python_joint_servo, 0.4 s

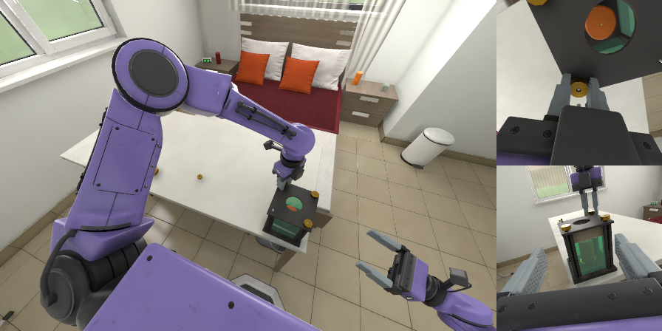R joints 125 112 22 121 151 65 -136, 356 -227 189, 28 96 4, 96 -28 0, 94. L joints 132 8 41 98 -27 -63 -48, 477 44 184, 0 0 -100, -86 51 0, 25. Torso joints 762. Base. Camera 120 30 693, 58 25 -77, 40 -92 0
right.servo_j([2.183, 1.951, 0.386, 2.105, 2.630, 1.141, -2.375])
right.gripper.move(0.094)
left.servo_j([2.296, 0.137, 0.722, 1.713, -0.470, -1.100, -0.843])
left.gripper.move(0.025)
torso.move(0.762)
base.move(0.000, 0.000, 0.000)

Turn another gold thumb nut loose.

left.servo_j([2.355, 0.067, 0.650, 1.713, -0.363, -1.039, -0.564])
left.gripper.move(0.021)
